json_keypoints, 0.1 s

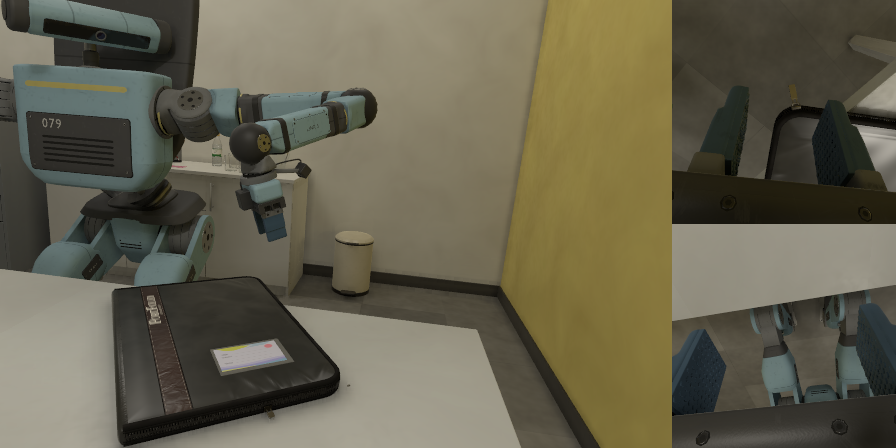R 589 31 287, 0 0 -100, 0 -100 0, 94. L 357 582 114, -16 23 -96, 82 57 0, 47. Camera 1188 813 337, -97 -12 -23, -14 99 7
{"right": {"points": [588.9, 31.0, 407.4, 588.9, 88.0, 287.4, 588.8, -26.0, 287.4]}, "left": {"points": [376.3, 554.9, 229.6, 385.1, 601.2, 114.2, 329.7, 562.7, 114.2]}}

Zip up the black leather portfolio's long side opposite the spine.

{"right": {"points": [589.0, 31.3, 407.3, 589.0, 88.3, 287.3, 588.9, -25.7, 287.3]}, "left": {"points": [368.5, 548.2, 245.6, 377.3, 594.5, 130.2, 321.9, 556.0, 130.2]}}
